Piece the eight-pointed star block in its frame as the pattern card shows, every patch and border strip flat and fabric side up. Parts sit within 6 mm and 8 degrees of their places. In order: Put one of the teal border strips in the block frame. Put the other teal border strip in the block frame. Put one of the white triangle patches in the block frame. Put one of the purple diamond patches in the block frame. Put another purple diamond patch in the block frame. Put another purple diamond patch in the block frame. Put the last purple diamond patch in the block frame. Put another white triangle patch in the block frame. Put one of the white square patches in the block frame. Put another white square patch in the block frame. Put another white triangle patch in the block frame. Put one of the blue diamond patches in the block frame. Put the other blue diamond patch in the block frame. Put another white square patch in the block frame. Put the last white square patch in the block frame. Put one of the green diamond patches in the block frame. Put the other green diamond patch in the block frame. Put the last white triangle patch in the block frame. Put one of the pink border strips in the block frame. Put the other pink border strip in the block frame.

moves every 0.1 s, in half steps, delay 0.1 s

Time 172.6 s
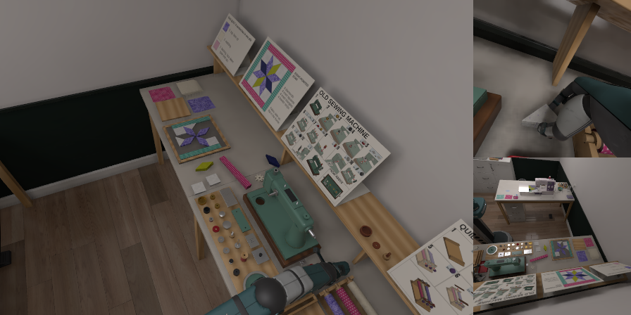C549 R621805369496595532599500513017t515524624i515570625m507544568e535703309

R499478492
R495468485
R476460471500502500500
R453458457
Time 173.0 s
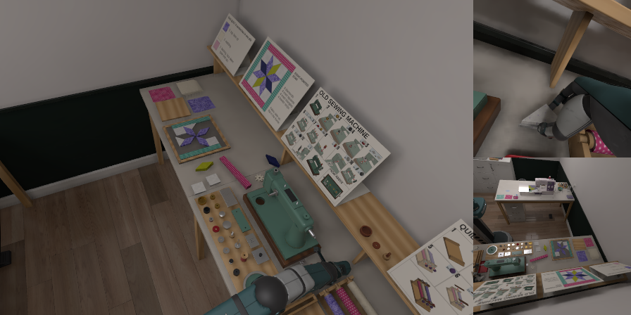C549 R621800367496595532599500512017t515524624i515570625m507544568e534694308

R438460449500502500500
R432468445
R426472447499502503500
R424474451
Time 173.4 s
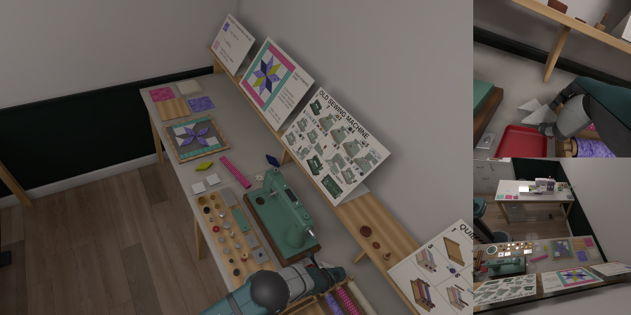C549 R608792356497594533599499511017t515524624i515570625m507544568e530675304

R420476457
R417480460
R417482465498498501500
R416486469498496501500
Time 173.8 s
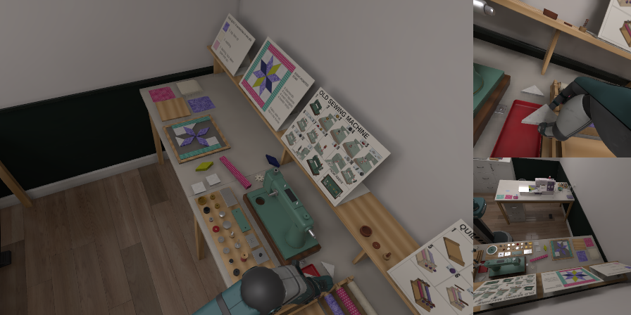C549 R591787347497594533599500510017t515525624i515570625m507544568e524662300

R414488474498496501500
R413490482501494502500
R412490493500492500500
R410490505498488501500
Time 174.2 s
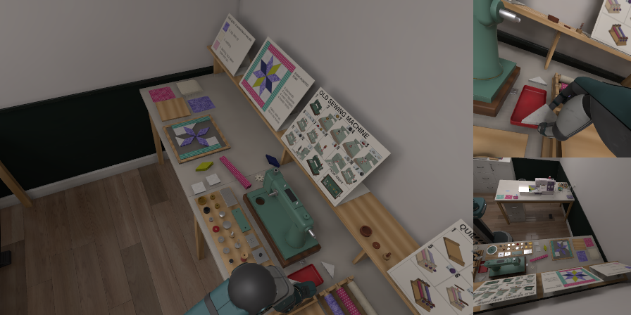C549 R574785342496595532599499514017t515525624i515570625m507544568e518654300

R415492526499484503500
R423494549501482502500
R437498569501480502500
R446498581501480502500
